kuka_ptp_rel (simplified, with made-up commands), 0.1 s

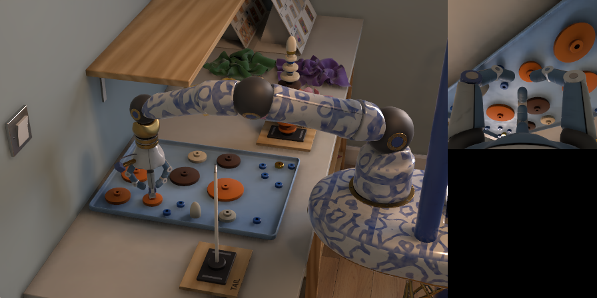R joints -27 68 -45 63 46 66 45, 658 69 59, 0 0 -100, 50 -87 0, 28, tips 0 -22 133, 19 11 132, -19 11 132. Torso joints 517. Base. Camera -33 1492 1184, 27 -80 -54, -95 -32 -1

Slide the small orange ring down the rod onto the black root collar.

PTP_REL {A1 0.34, A2 0.30, A3 0.11, A4 -0.37, A5 0.03, A6 -0.03, A7 -0.07}
GRIP(28.6)
